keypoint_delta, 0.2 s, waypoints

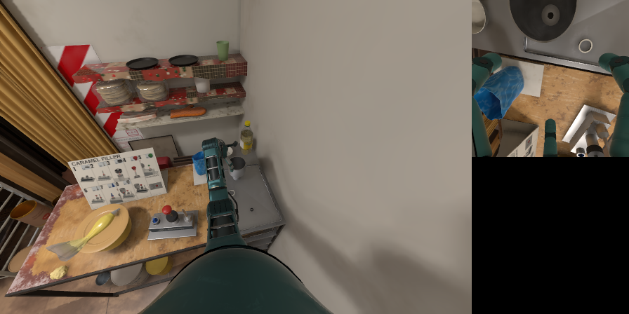R -83 664 555, 3 99 13, -13 13 -98, 134, tips 0 -75 152, 65 38 152, -65 38 152. Base. Head 0 48. Camera 1733, 0 74 67, 100 0 0

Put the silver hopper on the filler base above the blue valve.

R542509530504495509496504502t500500500i500500500m500500500 B500500500
